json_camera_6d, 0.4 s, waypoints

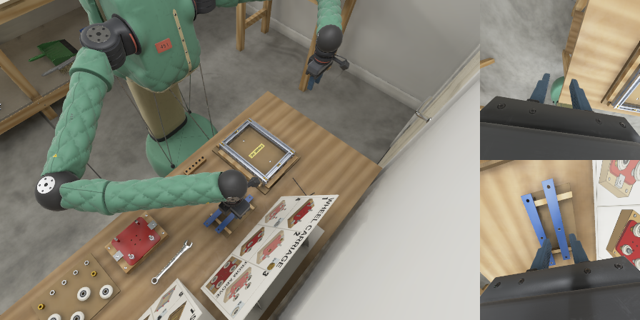R -26 173 947, -2 49 87, 73 60 -32, 36. L 299 -309 1127, -2 49 87, -68 63 -37, 40. Base. Camera 974, 2 -49 -87
{"right": {"position": [-0.026, 0.173, 0.947], "rotation": [0.679, -0.634, 0.371, 0.734, 0.597, -0.323], "gripper": 0.036}, "left": {"position": [0.299, -0.309, 1.127], "rotation": [0.733, 0.600, -0.321, -0.680, 0.632, -0.372], "gripper": 0.040}, "base": [0.000, 0.000, 0.000]}

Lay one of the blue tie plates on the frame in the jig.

{"right": {"position": [-0.019, 0.173, 0.964], "rotation": [0.679, -0.633, 0.371, 0.734, 0.596, -0.326], "gripper": 0.036}, "left": {"position": [0.299, -0.309, 1.127], "rotation": [0.733, 0.600, -0.321, -0.680, 0.632, -0.372], "gripper": 0.040}, "base": [0.000, 0.000, 0.000]}
